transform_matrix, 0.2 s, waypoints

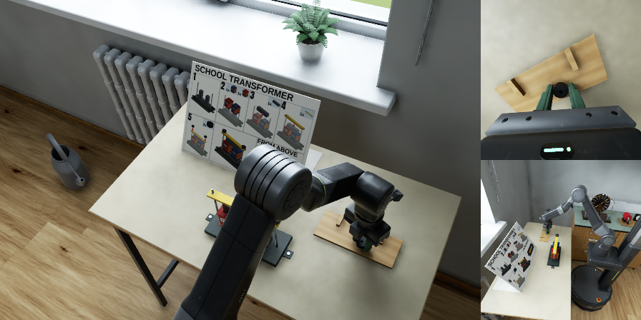R 618 -139 23, 0 0 -100, -30 -95 0, 30. Base. Camera 11 -308 1110, 47 43 -77, 58 -81 -10
matrix: 0.954 -0.300 -0.004 0.618 -0.300 -0.954 0.002 -0.139 -0.004 -0.001 -1.000 0.023; gripper: 0.030
base: 0.000 0.000 0.000

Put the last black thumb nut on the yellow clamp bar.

matrix: 0.954 -0.300 -0.002 0.619 -0.300 -0.954 0.002 -0.139 -0.003 -0.001 -1.000 0.024; gripper: 0.001
